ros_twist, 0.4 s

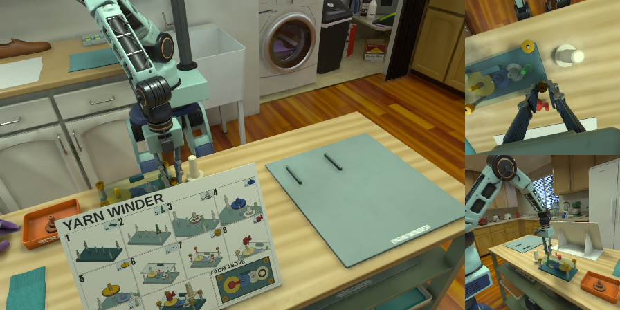R 497 -98 88, 0 0 -100, 0 100 0, 24. Base. Camera 1270 -192 740, -74 28 -61, 39 92 -6

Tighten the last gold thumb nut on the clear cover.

twist: {linear: {x: 0.000, y: -0.001, z: -0.001}, angular: {x: 0.00, y: 0.00, z: -1.21}}
gripper: {position: 0.014}
cmd_vel: {linear: {x: 0.000, y: 0.000}, angular: {z: 0.000}}
